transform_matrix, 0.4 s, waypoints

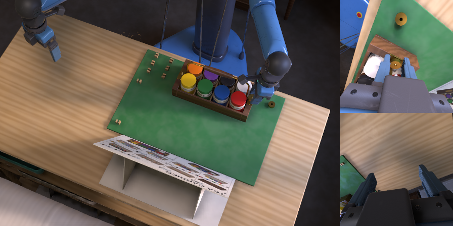R 602 -302 234, 0 0 -100, -20 -98 0, 94. L 355 365 84, 8 -15 -99, 90 44 0, 28. Base. Camera 1191 490 1614, -38 -21 -90, -48 88 0
right matrix: 0.979 -0.205 0.001 0.602 -0.205 -0.979 -0.003 -0.302 0.002 0.003 -1.000 0.234; gripper: 0.094
left matrix: -0.437 0.896 0.080 0.355 0.883 0.444 -0.153 0.365 -0.172 0.004 -0.985 0.084; gripper: 0.028
base: 0.000 0.000 0.000

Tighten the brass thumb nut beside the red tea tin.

right matrix: 0.979 -0.205 0.001 0.602 -0.205 -0.979 -0.004 -0.302 0.001 0.003 -1.000 0.234
left matrix: -0.459 0.885 0.082 0.355 0.871 0.466 -0.153 0.365 -0.173 0.001 -0.985 0.082; gripper: 0.017
